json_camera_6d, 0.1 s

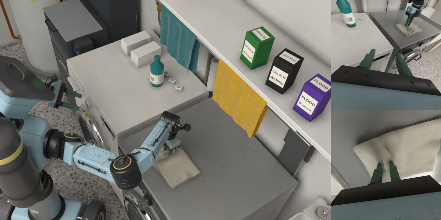R 10 177 1640, -3 64 77, 55 66 -52, 20. L -395 -37 1671, 88 32 35, -6 81 -58, 58. Camera 1422, 3 -64 -77
{"right": {"position": [0.010, 0.177, 1.640], "rotation": [0.837, -0.403, 0.370, 0.546, 0.655, -0.522], "gripper": 0.020}, "left": {"position": [-0.395, -0.037, 1.671], "rotation": [0.474, -0.491, -0.731, -0.064, 0.809, -0.585], "gripper": 0.058}}

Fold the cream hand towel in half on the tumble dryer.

{"right": {"position": [0.010, 0.177, 1.640], "rotation": [0.837, -0.403, 0.371, 0.547, 0.655, -0.522], "gripper": 0.010}, "left": {"position": [-0.395, -0.037, 1.671], "rotation": [0.474, -0.491, -0.731, -0.063, 0.809, -0.585], "gripper": 0.058}}
